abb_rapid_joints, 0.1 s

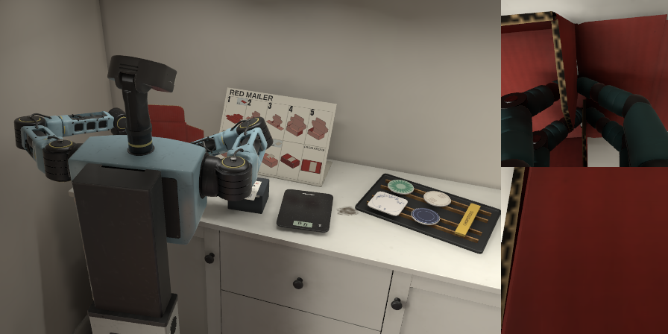R joints 90 8 -115 97 31 -74 18, 545 37 36, 79 3 -62, -5 100 -2, 12, tips 19 -18 130, 19 10 127, -19 6 127, -19 -18 130. L joints 82 53 -93 96 84 -81 -46, 496 254 16, 1 0 -100, -1 100 0, 0, tips 18 -2 126, 19 -15 128, -19 -6 129, -19 7 129. Torso joints 726. Base. Camera -1089 -471 1056, 85 14 -51, 17 -99 1
T_ROB_R: MoveAbsJ [89.6,7.6,-114.8,97.1,31.2,-73.9,17.7], vmax, fine, tool0;
T_ROB_R: g_MoveTo 12.2;
T_ROB_R: Set_thumb [18.7,-18.1,130.3];
T_ROB_R: Set_index [18.6,10.3,126.8];
T_ROB_R: Set_middle [-18.6,6.2,127.3];
T_ROB_R: Set_ring [-18.6,-17.8,130.2];
T_ROB_L: MoveAbsJ [81.8,53.1,-92.8,95.9,83.6,-80.5,-46.0], vmax, fine, tool0;
T_ROB_L: g_MoveTo 0.0;
T_ROB_L: Set_thumb [18.1,-1.8,126.2];
T_ROB_L: Set_index [18.6,-15.0,128.1];
T_ROB_L: Set_middle [-18.6,-5.6,129.2];
T_ROB_L: Set_ring [-18.6,6.7,129.3];
Set_torso [725.8];
Set_base [0.0,0.0,0.0];

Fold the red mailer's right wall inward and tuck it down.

T_ROB_R: MoveAbsJ [90.6,10.4,-114.4,98.7,31.6,-70.5,16.0], vmax, fine, tool0;
T_ROB_R: g_MoveTo 0.0;
T_ROB_R: Set_thumb [18.7,-7.5,126.5];
T_ROB_R: Set_index [18.6,9.3,126.8];
T_ROB_R: Set_middle [-18.6,-3.3,122.9];
T_ROB_R: Set_ring [-18.6,-3.2,124.7];
T_ROB_L: MoveAbsJ [81.0,52.4,-93.4,94.5,83.4,-80.2,-46.5], vmax, fine, tool0;
T_ROB_L: Set_thumb [18.1,-15.2,117.2];
T_ROB_L: Set_index [18.6,1.7,121.4];
T_ROB_L: Set_middle [-18.6,23.1,110.3];
T_ROB_L: Set_ring [-18.6,-23.5,110.0];
